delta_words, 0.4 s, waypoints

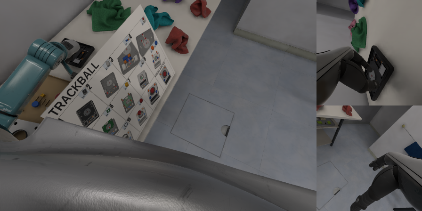R 482 373 153, 0 100 0, 26 0 97, 96, tips 15 -12 123, 21 106 124, 4 106 125. L -382 505 454, -52 82 23, -36 3 -93, 15, tips 15 -26 124, 16 -68 125, 6 -44 74. Base. Head 15 66. Camera 562, 0 91 41, 100 0 0

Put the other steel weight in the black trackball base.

R right 0 L left 29 up 15 near 122 tipnear 4 ccw 17 tipright 18 open 13t500509500i500492500m500500500 B500500500
